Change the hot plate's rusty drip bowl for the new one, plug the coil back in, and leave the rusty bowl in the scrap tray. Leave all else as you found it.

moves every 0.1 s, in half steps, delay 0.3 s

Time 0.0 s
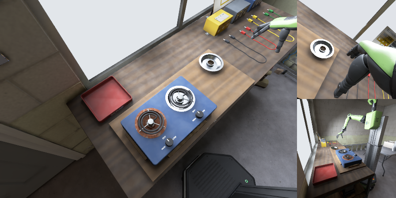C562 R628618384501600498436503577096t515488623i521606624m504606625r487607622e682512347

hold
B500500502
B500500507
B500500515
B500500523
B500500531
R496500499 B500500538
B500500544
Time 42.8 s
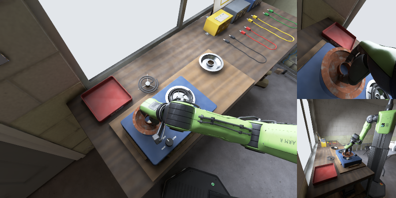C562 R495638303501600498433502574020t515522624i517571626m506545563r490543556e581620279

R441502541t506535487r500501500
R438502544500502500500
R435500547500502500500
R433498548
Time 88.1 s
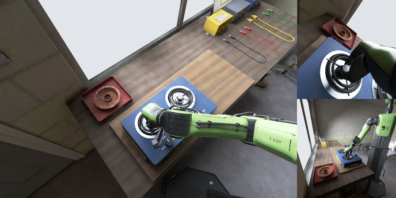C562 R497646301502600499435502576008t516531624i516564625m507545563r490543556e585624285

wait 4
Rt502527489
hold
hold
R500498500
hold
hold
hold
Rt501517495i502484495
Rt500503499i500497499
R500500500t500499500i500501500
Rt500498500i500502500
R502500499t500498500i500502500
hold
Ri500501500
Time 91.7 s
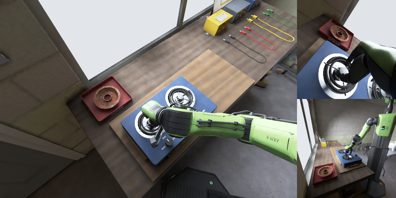C562 R497640301502600499439502579015t515525624i515568625m507543574r490540566e581624286

R500486500t500477499i500521498
R498486501500504500500t500485498i500513497
R500488500
R500490500
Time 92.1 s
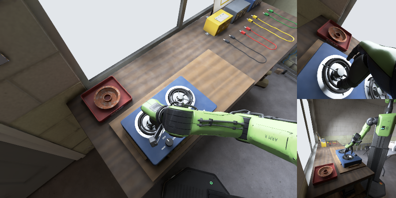C562 R497637301502600499441502581057t515498625i515598626m507543574r490540566e579623287

R500492500500502500500i500504499
R501492502
hold
hold
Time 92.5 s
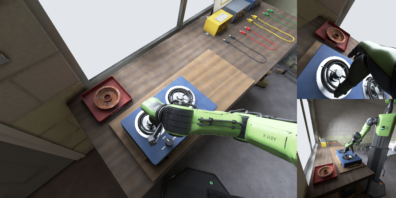C562 R497635301502600499443502582069t515488623i515602625m507543574r490540566e578623287

hold
R500496500
R500488500e498490499
R500474500e498474499
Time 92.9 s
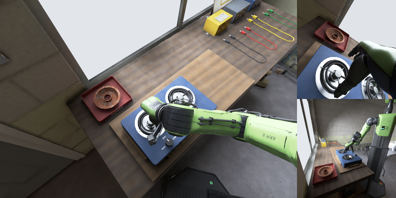C562 R497634302502600499443502582071t515488623i515605624m507543574r490540566e577623288

R500460500e498460499
R502448499e494456502
R502446499500500500500e492454502
R500450500e494456502
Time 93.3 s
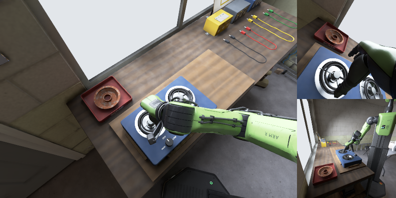C562 R497630302502600499443502582071t515488623i515605624m507543574r490540566e577621288

R500456500e498456501
R500456500e498456501
R500456500e498456501
R500456500e498456501
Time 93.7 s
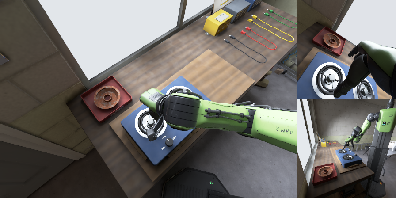C562 R497618301502600499443502582071t515488623i515605624m507543574r490540566e576609288

R500458500e500456500
R501458502e500456500
R501464502e506458498
R500478500e508466498
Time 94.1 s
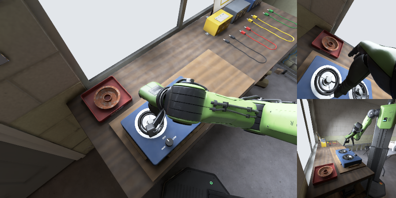C562 R497609301502600499443502582071t515488623i515605624m507543574r490540566e576600288

hold
hold
R500498500
hold
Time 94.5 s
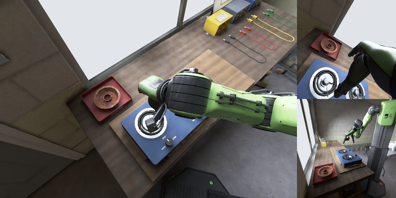C562 R497604302502600499443502582071t515488623i515605624m507543574r490540566e577593288

hold
hold
hold
hold
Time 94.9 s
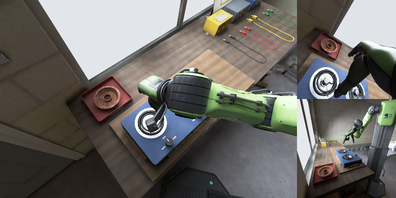C562 R497604302502600499443502582071t515488623i515605624m507543574r490540566e577593288

hold
hold
hold
hold
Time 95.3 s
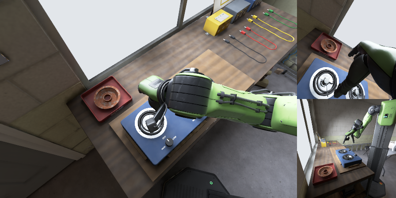C562 R497604302502600499443502582071t515488623i515605624m507543574r490540566e577593288

hold
hold
hold
hold
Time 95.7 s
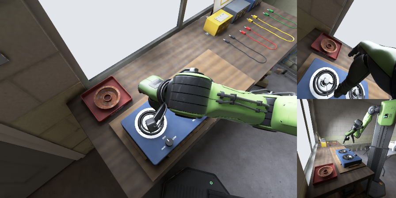C562 R497604302502600499443502582071t515488623i515605624m507543574r490540566e577593288

done
